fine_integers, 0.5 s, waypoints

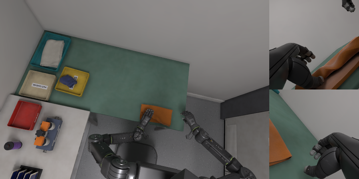R 474 -188 97, 37 23 -90, 76 48 44, 25, tips 13 20 105, 18 58 105, 3 58 106, -11 59 103, -23 60 92. L 441 47 31, 73 -25 -64, -60 21 -77, 47, tips 12 -21 105, 18 -81 105, 3 -81 105, -10 -81 102, -23 -80 90. Base. Camera 217 255 1213, 32 -4 -95, 21 -97 11
47352,-18846,9727,13822,25071,5719,2478,1256,2050,10496,1755,5802,10531,306,5773,10557,-1086,5852,10259,-2279,5990,9183,44110,4726,3139,-14294,20153,-9452,4721,1215,-2121,10458,1796,-8108,10513,331,-8095,10506,-1030,-8108,10234,-2327,-8036,8966,0,0,0

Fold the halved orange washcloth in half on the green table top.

47939,-19362,10078,13622,25370,5665,2499,1229,2006,10468,1757,5862,10531,308,5775,10554,-1084,5854,10256,-2312,5913,9182,44136,4462,3222,-14125,20339,-9515,4717,1229,-2132,10459,1792,-8114,10509,335,-8104,10502,-1023,-8086,10211,-2355,-8159,8910,3,2,0
